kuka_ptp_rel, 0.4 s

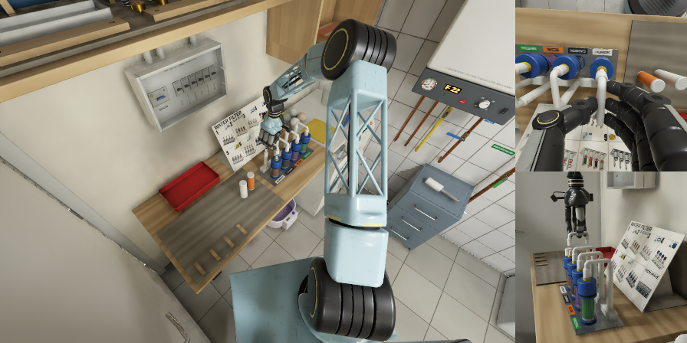R joints 18 51 23 89 -25 45 -110, 804 -37 251, 0 0 -100, -58 82 0, 6, tips 0 -16 174, 30 14 177, 0 14 177, -30 14 177. Torso joints 780. Camera 14 189 1045, 61 -12 -78, -19 -98 0

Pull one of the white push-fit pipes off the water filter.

PTP_REL {A1 0.06, A2 -0.25, A3 0.08, A4 0.09, A5 0.08, A6 0.15, A7 -0.04}
GRIP(0.0)
